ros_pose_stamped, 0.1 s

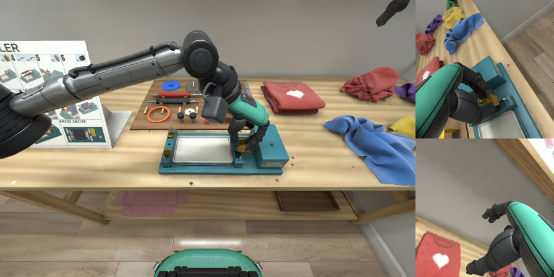R 571 -326 352, 50 -9 -86, 85 -14 50, 86, tips 15 -4 125, 24 97 126, 6 97 126, -10 40 66, -21 39 59. L 420 -88 101, 0 2 -100, -3 100 2, 10, tips 16 -33 124, 24 -58 125, 6 -59 125, -10 -43 56, -22 -42 51. Base. Head 0 34. Camera 201 0 374, 65 0 -76, 0 -100 0
right_pose: {position: {x: 0.5715, y: -0.3261, z: 0.3521}, orientation: {x: 0.738, y: 0.623, z: 0.167, w: 0.199}}
right_gripper: {position: 0.0861}
right_thumb: {thumb_x: 0.0153, thumb_y: -0.0038, thumb_z: 0.1246}
right_index: {index_x: 0.0239, index_y: 0.0973, index_z: 0.1256}
right_middle: {middle_x: 0.0065, middle_y: 0.0974, middle_z: 0.1256}
right_ring: {ring_x: -0.0096, ring_y: 0.0401, ring_z: 0.0659}
right_little: {little_x: -0.0215, little_y: 0.0389, little_z: 0.0592}
left_pose: {position: {x: 0.4203, y: -0.0885, z: 0.1012}, orientation: {x: -0.015, y: 1.000, z: 0.008, w: 0.001}}
left_gripper: {position: 0.0104}
left_thumb: {thumb_x: 0.0155, thumb_y: -0.0327, thumb_z: 0.1243}
left_index: {index_x: 0.0240, index_y: -0.0576, index_z: 0.1253}
left_middle: {middle_x: 0.0065, middle_y: -0.0586, middle_z: 0.1254}
left_ring: {ring_x: -0.0105, ring_y: -0.0430, ring_z: 0.0558}
left_little: {little_x: -0.0220, little_y: -0.0419, little_z: 0.0511}
base: {forward: 0.0000, left: 0.0000, turn_left: 0.000}
head: {pan: 0.001, tilt: 0.600}

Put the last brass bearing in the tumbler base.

right_pose: {position: {x: 0.5711, y: -0.3259, z: 0.3524}, orientation: {x: 0.738, y: 0.623, z: 0.167, w: 0.200}}
right_gripper: {position: 0.0864}
right_thumb: {thumb_x: 0.0153, thumb_y: -0.0041, thumb_z: 0.1249}
right_middle: {middle_x: 0.0065, middle_y: 0.0972, middle_z: 0.1256}
right_ring: {ring_x: -0.0097, ring_y: 0.0404, ring_z: 0.0657}
right_little: {little_x: -0.0207, little_y: 0.0389, little_z: 0.0586}
left_pose: {position: {x: 0.4196, y: -0.0886, z: 0.0988}, orientation: {x: -0.015, y: 1.000, z: 0.008, w: 0.002}}
left_gripper: {position: 0.0000}
left_thumb: {thumb_x: 0.0165, thumb_y: -0.0437, thumb_z: 0.1212}
left_index: {index_x: 0.0228, index_y: -0.0522, index_z: 0.1236}
left_middle: {middle_x: 0.0061, middle_y: -0.0532, middle_z: 0.1233}
left_ring: {ring_x: -0.0107, ring_y: -0.0433, ring_z: 0.0556}
left_little: {little_x: -0.0216, little_y: -0.0418, little_z: 0.0511}
